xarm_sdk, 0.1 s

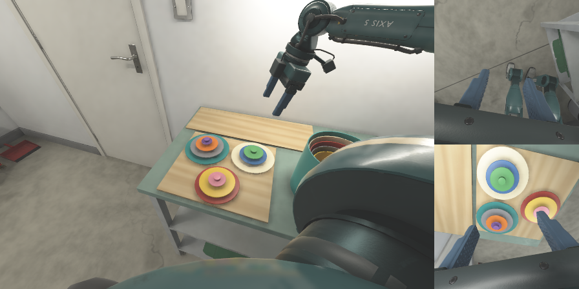R 389 -449 275, 20 16 -97, -87 49 -10, 85. L 420 274 282, 0 0 -100, 0 -100 0, 50. Base. Head -35 42. Camera 98 -48 527, 61 -43 -67, -57 -82 0
right.set_servo_cartesian([389.1, -449.4, 274.8, -174.2, 13.3, -118.0])
right.set_gripper_position(656)
left.set_servo_cartesian([420.4, 274.0, 281.9, 179.8, 0.1, -0.1])
left.set_gripper_position(390)
base.move(0.0, 0.0, 0.0)
head.move(-34.9, 42.0)

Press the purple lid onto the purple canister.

right.set_servo_cartesian([385.2, -450.1, 267.6, -175.3, 17.5, -118.8])
left.set_servo_cartesian([420.5, 273.9, 281.8, 179.9, 0.1, -0.1])
base.move(-0.1, -0.1, 0.0)
